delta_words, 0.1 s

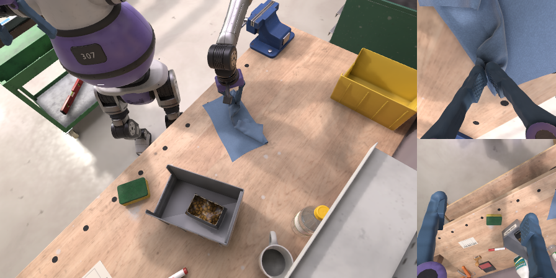R -476 363 492, 0 100 0, 100 0 6, 100. L 13 728 532, 15 99 2, -97 16 -17, 1. Camera 783, -10 89 45, 99 11 0

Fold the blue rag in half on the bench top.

R right 0 L left 10 up 6 tipaway 1 cw 3 tipright 3 close 1
